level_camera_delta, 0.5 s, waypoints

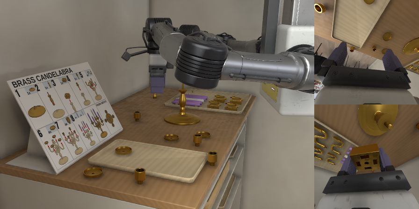R 138 266 1519, 0 100 1, -89 0 -45, 56. L 5 229 1072, 0 100 0, 6 0 100, 94. Base. Camera 1321, 0 26 97, 100 -1 0

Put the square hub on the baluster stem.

R473491427499476500490 L499500500500500500500 B500500500
